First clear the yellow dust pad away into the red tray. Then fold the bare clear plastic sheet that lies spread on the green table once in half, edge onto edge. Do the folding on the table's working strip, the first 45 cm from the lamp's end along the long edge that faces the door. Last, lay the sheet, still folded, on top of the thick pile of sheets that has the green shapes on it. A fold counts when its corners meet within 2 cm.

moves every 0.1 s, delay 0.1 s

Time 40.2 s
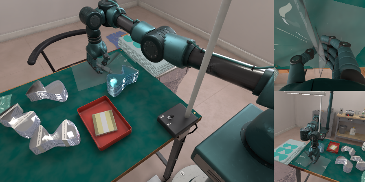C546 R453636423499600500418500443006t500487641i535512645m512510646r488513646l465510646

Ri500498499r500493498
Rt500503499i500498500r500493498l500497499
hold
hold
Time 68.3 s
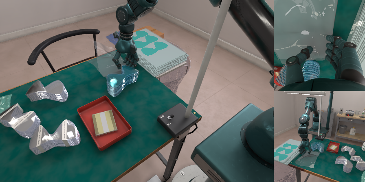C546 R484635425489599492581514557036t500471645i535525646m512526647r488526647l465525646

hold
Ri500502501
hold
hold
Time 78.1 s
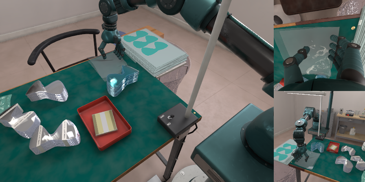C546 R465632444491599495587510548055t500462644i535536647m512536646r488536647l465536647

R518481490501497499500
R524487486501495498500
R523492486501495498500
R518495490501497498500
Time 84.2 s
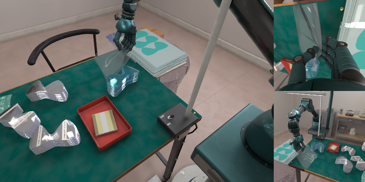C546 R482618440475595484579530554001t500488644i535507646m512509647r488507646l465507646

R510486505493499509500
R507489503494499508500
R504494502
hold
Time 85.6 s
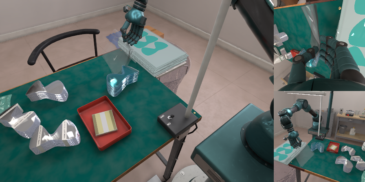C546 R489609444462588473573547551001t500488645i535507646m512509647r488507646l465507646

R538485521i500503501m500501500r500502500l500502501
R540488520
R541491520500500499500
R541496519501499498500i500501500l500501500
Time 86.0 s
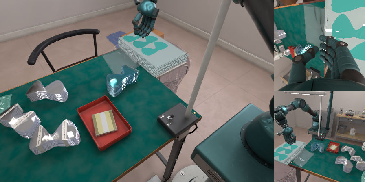C546 R504603452462588474573547551002t500488645i535508647m512509647r488508646l465508647

R540504518501499498500
R539510517
R535517516500500499500
R530522515
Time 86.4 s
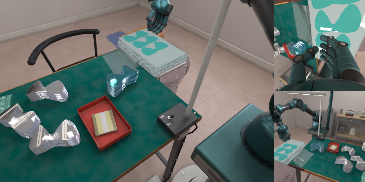C546 R522604460463589474573545552003t500488645i535509647m512510647r488509646l465509647

R525526513
R523527513
R517525510
R513523508
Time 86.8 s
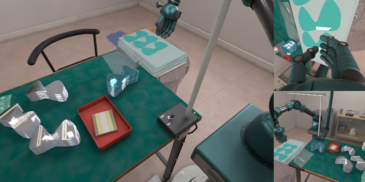C546 R533614466464590474573544552003t500488645i535509647m512510647r488509646l465509647

R508519505
R505516504
R502508502
R501503501
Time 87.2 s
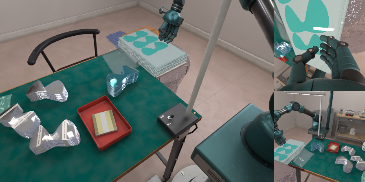C546 R537622468464590474573544552003t500488645i535509647m512510647r488509646l465509647

hold
R500500500
R499499499501500499500t500499500i500501500m500501500r500502500l500502500
R495490497502500498500t500495500i500505500m500505500r500505500l500505500
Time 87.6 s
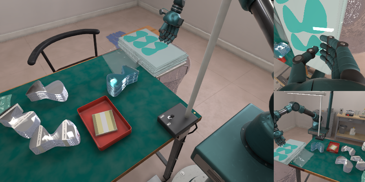C546 R537623468464590474573544552003t500488645i535509647m512510647r488509646l465509647

R489480494502500497500t500492500i500508500m500508500r500508500l500508500
R482474491503501496500t500489500i500511500m500510500r500511500l500511500
R475474488504501494500t500487500i500512500m500511500r500512500l500512500
R465480484505501493500t500487500i500512500m500512500r500512500l500512500
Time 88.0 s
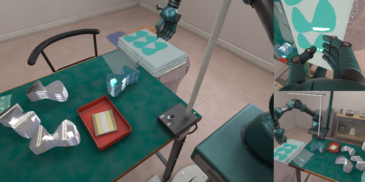C546 R532615466468592478576539553019t500481645i535518647m512518647r488518646l465518647

R456488481505502493500t500486500i500512500m500512500r500512500l500512500
R452494480505503492500t500489500i500509500m500510500r500509500l500509500
R451495480505503492500i500506500r500506500l500506500
R452496480505503492500
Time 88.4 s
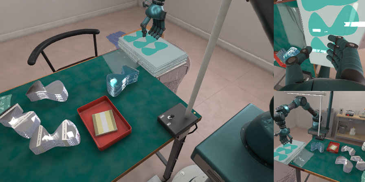C546 R514611458478596485581526552045t500468645i535531647m512531647r488531646l465531647

R453498480505504492500
R455502479505504492500
R459504480505504493500
R468505483504503494500
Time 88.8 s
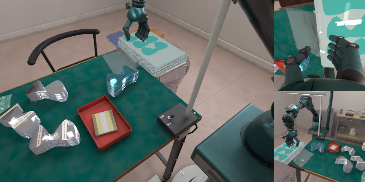C546 R495610450488599493586514549049t500466645i535533647m512533647r488533646l465533647

R477504487503502495500
R488502494
hold
hold
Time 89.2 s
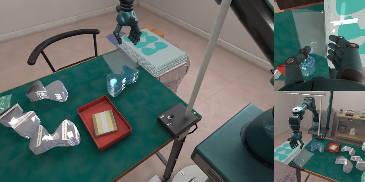C546 R487612446494600496588507547049t500465645i535533647m512533647r488533646l465533647

hold
R493505495499500502500t500502500i500498500m500498500r500498500l500498500
R484511489498500504500t500506500i500495500m500495500r500495500l500495500
R478516485497500506500i500495500m500495500l500495500
R476518485496501508500i500495500m500495500r500495500l500495500
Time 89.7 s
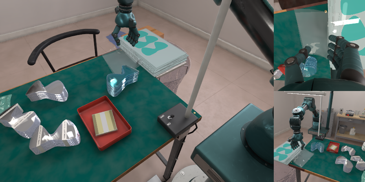C546 R483614443491599495588510547047t500467645i535531647m512531647r488531646l465531647

R477520485496501508500t500504499i500498500m500498500r500499500l500498500
R480521487496500507500t500510497i500496499m500496499r500497499l500496499
R486524490496500507500t500502500i500499500m500499500r500499500l500499500
R492525495497500506500m500499500
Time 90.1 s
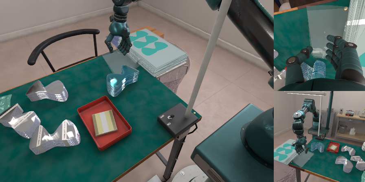C546 R473622437481598490586521546037t500472644i535527647m512527647r488527646l465527647

R496523497498500505500t500497501
R497520497498500504500
R497515498
R496512498499500502500
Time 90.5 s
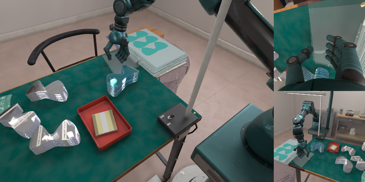C546 R471632435474596486584529545036t500473644i535526647m512526647r488527646l465526647

R492506494499499502500
R486502490499498502500
R480501486499497502500
R478501485498496502500
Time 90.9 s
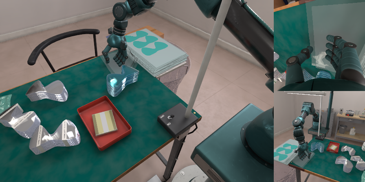C546 R467634433472595485583532546036t500472644i535526647m512526647r488526646l465526647

R476501484498496502500
R477501484499497503500
R479501485499497503500
R483499487
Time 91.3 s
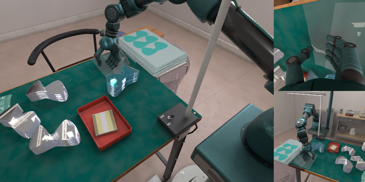C546 R458634427470594482580535549036t500472644i535526647m512526647r488526646l465526647

R491491493499499500500
R499482500501499499500
R509477507503500496500
R518479511504500494500
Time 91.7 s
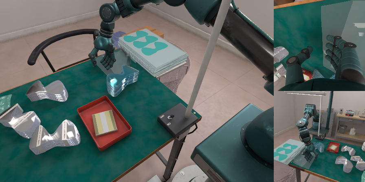C546 R454631424470593481578536551036t500472644i535526647m512526647r488527646l465526647

R526486517505500492500
R532492522507500490500
R534494523507500489500
R533495521507500489500
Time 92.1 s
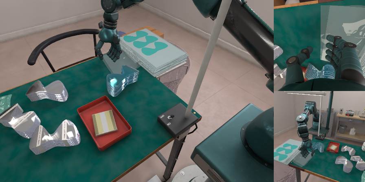C546 R464624430481597488582523553036t500472644i535526647m512526647r488527646l465526647

R527496518506500491500
R519497513504500493500
R510499507502500496500
R503500502
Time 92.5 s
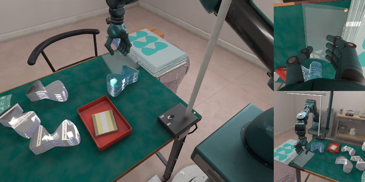C546 R476623438493600495584509554036t500472644i535526647m512526647r488527646l465526647

R500500500501500499500
R500500500
hold
hold
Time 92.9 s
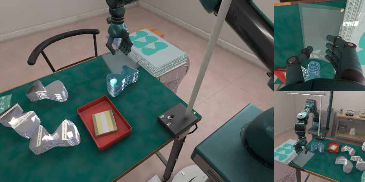C546 R476623438494600496584507554036t500472644i535526647m512526647r488527646l465526647

hold
R499507504502499497500
R499514507504499495500
R499520508504499494500
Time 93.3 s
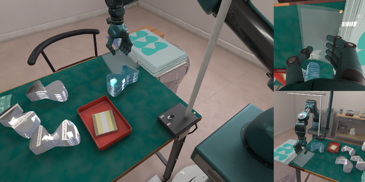C546 R476625439497600498583504555036t500472644i535526647m512526647r488527646l465526647

R499519508504499494500
R499518505503499495500
R500516502
R500514501
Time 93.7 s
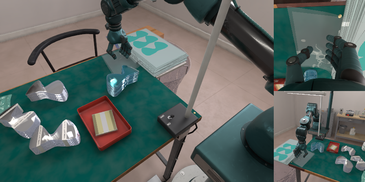C546 R476632442504600502583495556036t500472644i535526647m512526647r488527646l465526647

R500511501
R500507500
hold
hold
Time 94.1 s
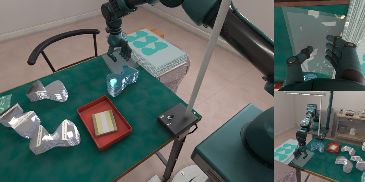C546 R476636442504600503583495556036t500472644i535526647m512526647r488527646l465526647

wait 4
R500502499t500495500i500504500m500504500r500503500l500504500
R499502499t500490500i500507500m500507500r500507500l500507500
R498502498t500485500i500510500m500510500r500510500l500510500
R497502498t500480499i500511500m500511500r500511500l500513500
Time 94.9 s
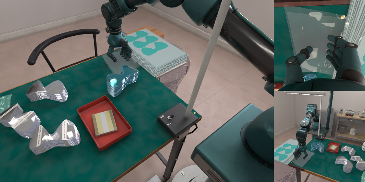C546 R476636442504600503583495556043t500470644i535531647m512530647r488531646l465530647

R497502498t500480499m500510500
R498502498t500482499m500509500r500505500l500505500
R498502498t500485499i500504500m500504500r500504500
R498501498i500502500
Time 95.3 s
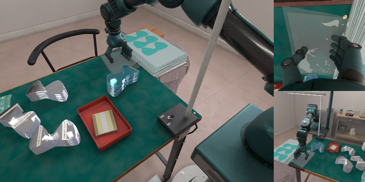C546 R475636442504600503583495556065t500456643i535539647m512540647r488539646l465540647

R498501498t500490500r500503500
R498501499m500502500
R499501499500500501500t500496501i500499500m500501500r500501500
Rt500505501i500498500m500498500r500498500l500498500
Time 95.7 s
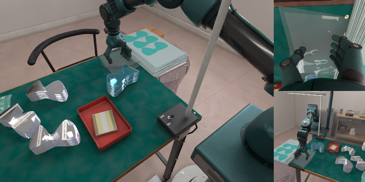C546 R474636441504600503583495556070t500452643i535540647m512540647r488540646l465540647

Rt500512501i500496500m500496500r500496500l500496500
Rt500517500i500495500m500495500r500494500l500495500
hold
Rt500510499i500497500m500496500r500496500l500496500
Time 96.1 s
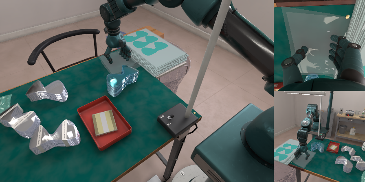C546 R474636441503600503583496556059t500459644i535536647m512536647r488536646l465537647

Ri500496500m500496500r500496500l500496500
Rm500496500r500496500
Rt500502500l500497500
Ri500498500m500498500
Rt500493501i500497500m500498500r500496500l500497500
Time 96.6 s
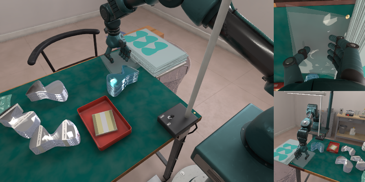C546 R474636441503600503583496556050t500464644i535532647m512532647r488531646l465532647

Rt500482501i500492502m500492502r500493502l500492502
Ri500484496m500484496r500484496l500484496
Rt500484500i500484496m500484496r500484496l500484496
Ri500484495m500484495r500484495l500484495
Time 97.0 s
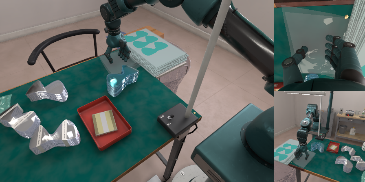C546 R474636441503600503583496556047t500455645i535521646m512520646r488520645l465521646

Ri500485494m500485494r500485494l500485494
Ri500485493m500485493r500485493l500485493
Ri500486492m500486492r500486492l500486492
Ri500486492m500486492r500487492l500486492
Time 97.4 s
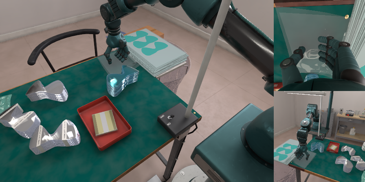C546 R474636441503600503583496556035t500449644i535503638m512502638r488502638l465503638

Ri500487491m500487491r500487491l500487491
Ri500488491m500489491r500489491l500488491
Ri500492492m500492492r500492492l500492492
Ri500495493m500495493r500495493l500495493
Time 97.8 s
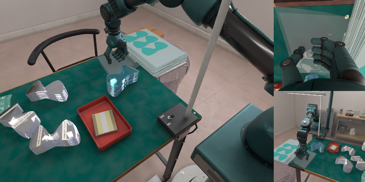C546 R474636441503600503583496556021t500449644i535487628m512487628r488487627l465488628

Ri500497494m500497494r500497494l500497494
R497502497499500500500i500498495m500498495r500498495l500498495
R493503495499500501500
R490503493498500502500l500499498
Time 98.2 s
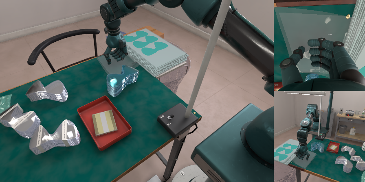C546 R474636441503600502583497556017t500449644i535483621m512483621r488483620l465484621

R489503492498500503500
R489504492498500503500
R489504491498500503500
R489504491498500503500t500496501
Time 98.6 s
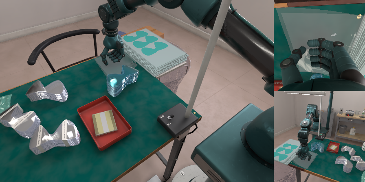C546 R469637438498600499583502556013t500452643i535483620m512483620r488483619l465483619

R489504491498500503500t500499500
R488504492498500503500t500501499
R488505492498500503500
R489504492498500503500t500500499
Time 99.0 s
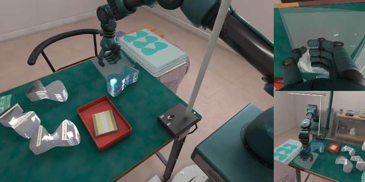C546 R465638434493600496583508556010t500455642i535483620m512483620r488483619l465483619

R490503492498500502500t500499499
R493496494498500501500
R498486498
R506476504
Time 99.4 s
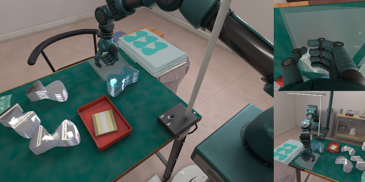C546 R461637432490599493582512555010t500455641i535483620m512483620r488483619l465483619

R513474507501500500500t500499500
R522477510501501498500t500499500
R528480513502502497500t500499500
R527485513502502497500
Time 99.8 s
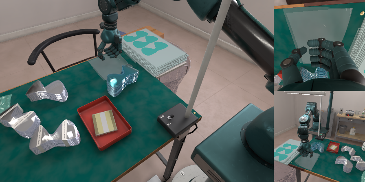C546 R468627435492600494583510555011t500454641i535483620m512483620r488483619l465483619

R522488511501502498500
R513494506
hold
R501500500
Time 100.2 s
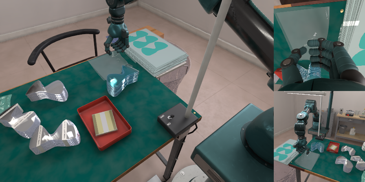C546 R476623439494600496585507553011t500454641i535483620m512483620r488483619l465483619

hold
Rt500497501i500503505m500503505r500503505l500503505
Rt500515499i500509509m500509509r500509509l500509509
R500500500t500519499i500511510m500511510r500511510l500511510
Ri500512510m500512510r500512510l500512510
Rt500513498i500513509m500513509r500513509l500513509
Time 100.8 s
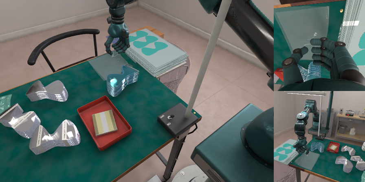C546 R476623439494600496585507553010t500462641i535490628m512490627r488490627l465490627

Rt500509497i500513508m500513508r500513508l500513508
Rt500501501i500514508m500514508r500514508l500514508
Ri500515507m500515507r500515507l500515507
Ri500515506m500515506r500515506l500515506
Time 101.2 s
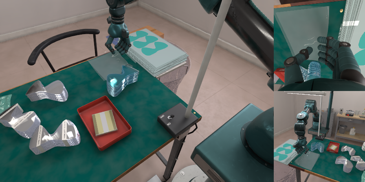C546 R476623439494600496585507553016t500471642i535505638m512505638r488505638l465505638

Ri500516505m500516505r500516505l500516505
Ri500515504m500515504r500514504l500514504
Rr500510503l500510503
hold
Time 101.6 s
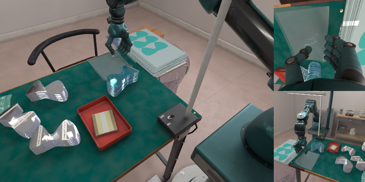C546 R476623439494600496585507553037t500468644i535524645m512524645r488524645l465524645

hold
R501506502501500499500
R502514505502501497500r500501500l500501500
R502519506502501496500
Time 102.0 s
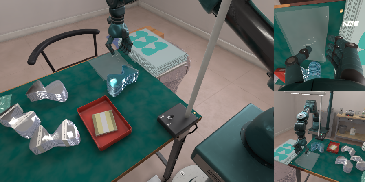C546 R476623439494600496585507553042t500468644i535529646m512529646r488529647l465529647

R502520506502501497500
R501519503502501498500
R500518500502500498500
R500514500
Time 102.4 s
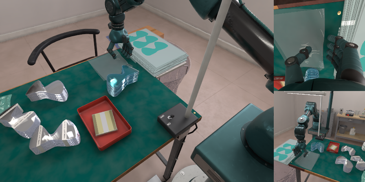C546 R477632441499600499586502552043t500468644i535529646m512529646r488529647l465529647

R500511500
R500507500
R500503500500500499500
hold
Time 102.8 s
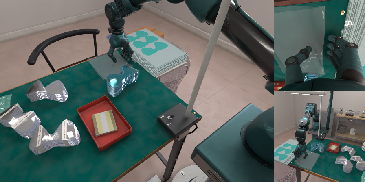C546 R477636441500600500586500552042t500469644i535529646m512529646r488529647l465529647

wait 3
Rt500501500i500499500m500499500r500499500l500499500
Rt500504500i500496500m500496500r500495500l500496500
R500501500t500505500i500495500m500495500l500495500
Ri500495500r500495500l500495500
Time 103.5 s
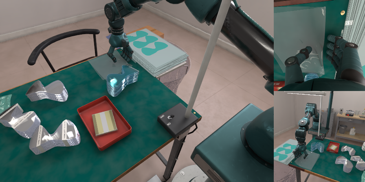C546 R477636441500600500585500552041t500469644i535528646m512528646r488528647l465528647

Rt500505500i500495500m500496500r500495500l500495500
Rt500505500i500495500m500496500r500495500l500495500
Rt500505500i500495500m500496500r500495500l500495500
Rt500505500i500495500m500496500r500495500l500495500
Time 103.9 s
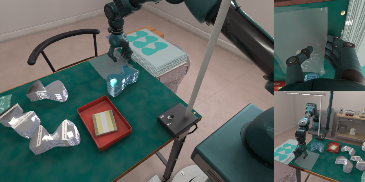C546 R477636441500600500585500552031t500473644i535522646m512523646r488522647l465522647

Rt500500501i500495500m500496500r500495500l500495500
Rt500499500i500495500m500496500r500495500l500495500
Ri500495500m500496500r500495500l500495500
Ri500495500m500496500r500495500l500495500
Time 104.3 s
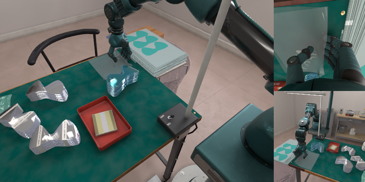C546 R477636441500600500585500552026t500474645i535516646m512518646r488517647l465516647

Ri500495500m500496500r500494500l500495500
Ri500495500m500495500r500494500l500495500
Ri500495500m500495500r500494500l500495500
Ri500495500m500495500r500494499l500495500
